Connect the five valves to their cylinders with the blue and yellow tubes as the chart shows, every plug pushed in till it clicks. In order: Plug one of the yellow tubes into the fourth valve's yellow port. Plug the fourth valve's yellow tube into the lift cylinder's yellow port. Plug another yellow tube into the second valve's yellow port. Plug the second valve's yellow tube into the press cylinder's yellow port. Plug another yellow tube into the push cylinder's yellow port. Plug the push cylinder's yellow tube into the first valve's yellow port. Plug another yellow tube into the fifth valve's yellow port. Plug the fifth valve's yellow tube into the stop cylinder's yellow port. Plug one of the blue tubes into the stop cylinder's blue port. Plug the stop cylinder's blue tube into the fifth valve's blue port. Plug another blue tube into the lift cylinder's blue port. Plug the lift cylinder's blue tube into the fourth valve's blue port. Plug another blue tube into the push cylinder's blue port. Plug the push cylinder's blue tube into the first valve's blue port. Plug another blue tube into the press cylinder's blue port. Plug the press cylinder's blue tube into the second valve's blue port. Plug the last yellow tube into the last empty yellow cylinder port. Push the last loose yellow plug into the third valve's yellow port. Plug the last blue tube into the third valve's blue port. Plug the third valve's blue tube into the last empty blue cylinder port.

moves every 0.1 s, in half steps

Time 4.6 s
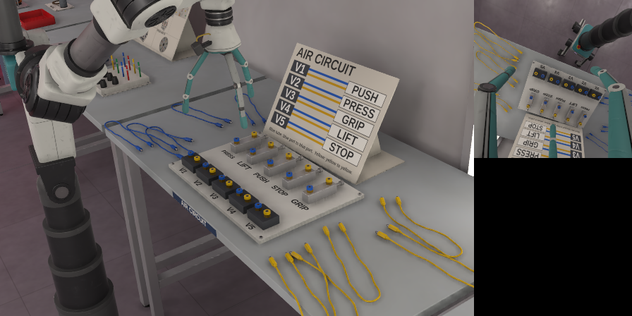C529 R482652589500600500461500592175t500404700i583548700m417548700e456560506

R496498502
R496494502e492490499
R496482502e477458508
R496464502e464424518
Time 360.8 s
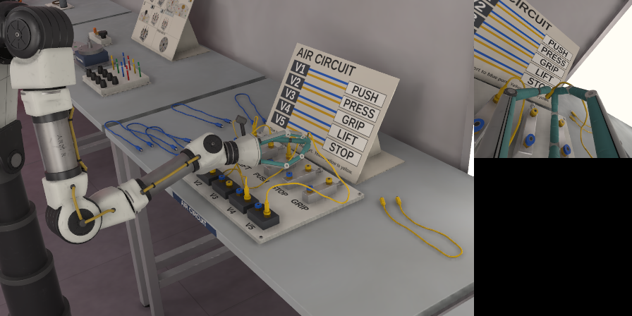C529 R531698626593513536537491408005t500489698i505506697m497507697e397685537

R498538500e499502506
R498520500e499502506
Re502500502
hold
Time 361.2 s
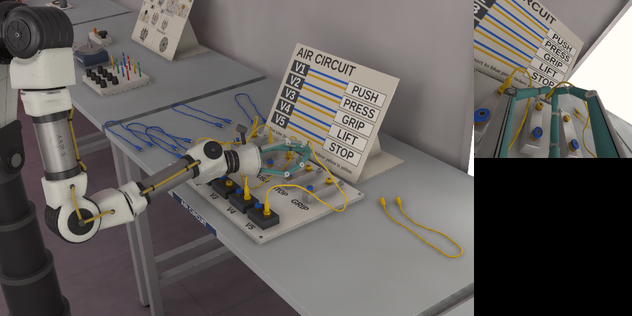C529 R531704626592513536537491408005t500489698i505506697m497507697e396685538

hold
hold
hold
hold
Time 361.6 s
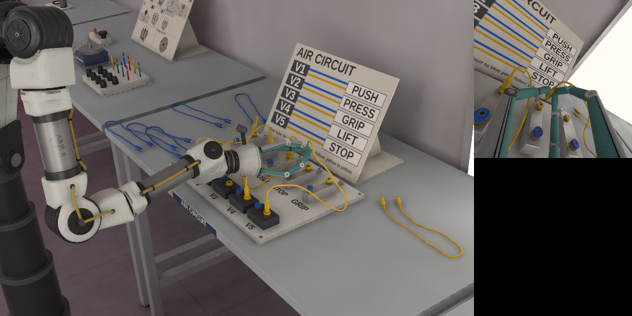C529 R531704626592513536537491408005t500489698i505506697m497507697e396685538

R500498500
hold
hold
hold
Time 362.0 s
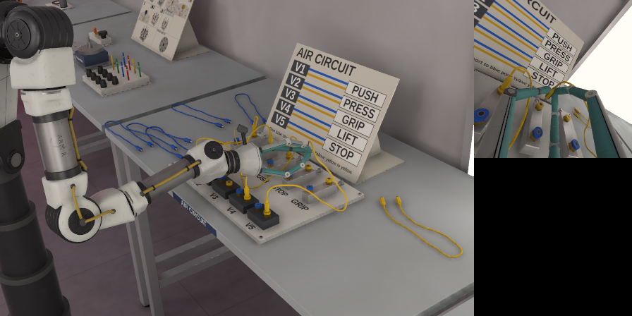C529 R532704626593513536537491408005t500489698i505506697m497507697e396685539

hold
R496500500
R494504499502500502500
R494508499
R494510499504498504500
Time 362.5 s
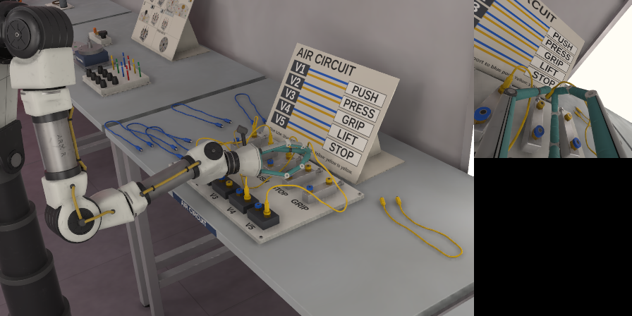C529 R531705626592514536537492407005t500489698i505506697m497507697e396685539

R494510499e511496487
R494508499e514496485
R498508500502500502500e513498491
R502508502e512500499
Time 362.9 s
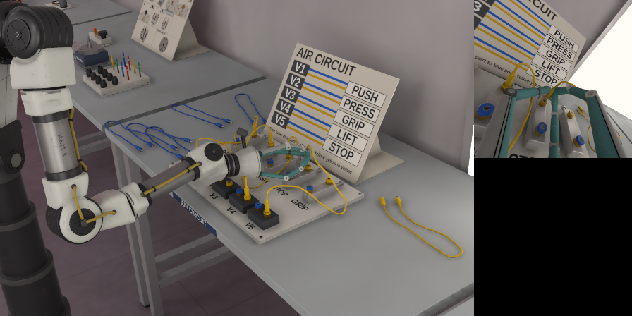C529 R531707626592514537538493408005t500489698i505506697m497507697e397685537

R506506501e512500503
R508504501e511500505
R504504500e508500503
R500504500e504500502
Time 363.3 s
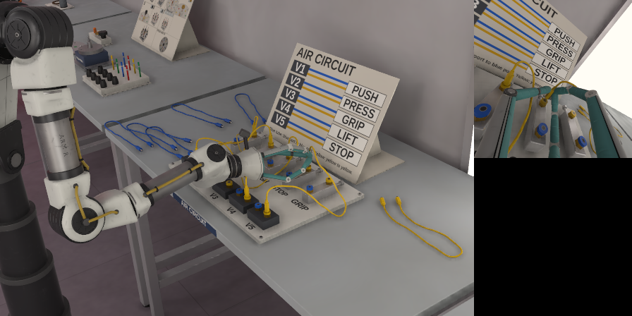C529 R532708626592515537538494408005t500489698i505506697m497507697e398685538

R496508500e500500504
R494510499e498502504
R496512500t500522492i477484488m520484489e497502506
R496514500t500525490i474483485m523482487e497502506
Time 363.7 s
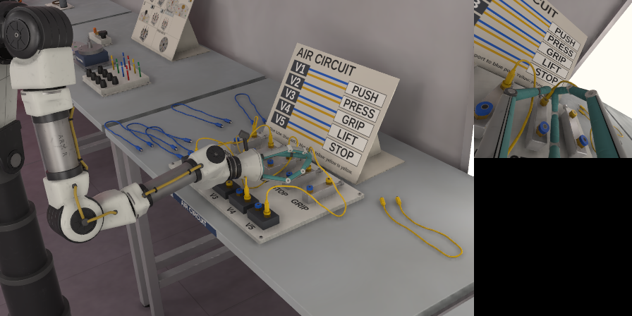C529 R532709626592514537538494408005t500489698i506506698m498507697e398685538

R496516500t500527489i470481483m525480485e497502506
R496518498m525480484e497502506
R494518497t500527488i470481483e498502504
R494518495e496500502
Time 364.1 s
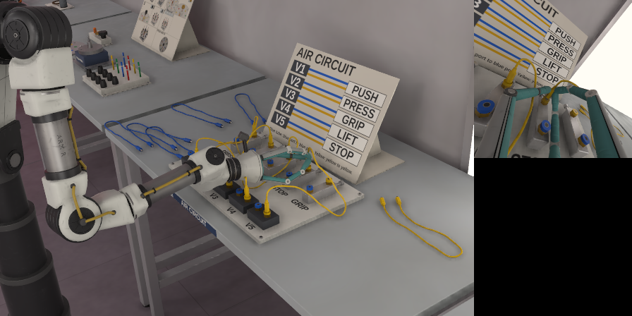C529 R531710626592514537538494408005t500489698i507505698m499507696e397685540

R496518496e498500502
R500520496e502500502
R502520496e504500502
R504520498e504502502
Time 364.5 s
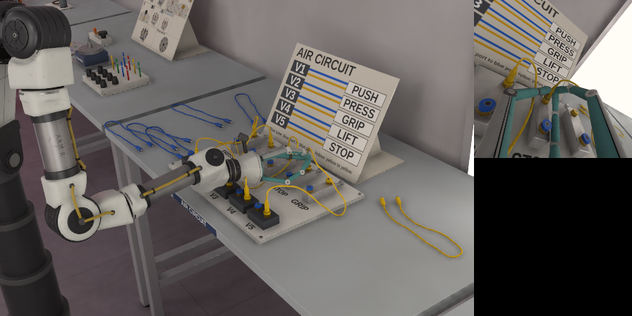C529 R531710626592514537538494408005t500489698i507505698m500507696e397685540

R502520498e502502504
R498514500e500502504
R498516498e498500504
Re498500504
hold
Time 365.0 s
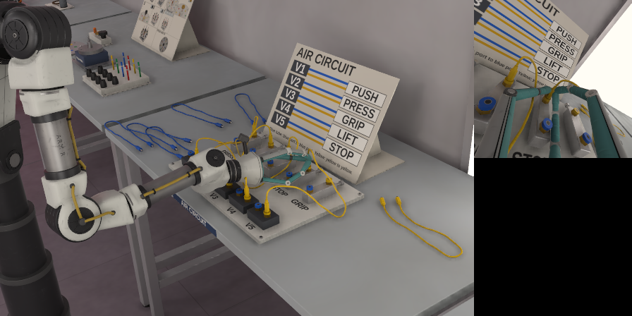C529 R531711626592514537538494408005t500489698i507506698m500507696e397685540

R500514498
R500506498
R500498500
R500492500
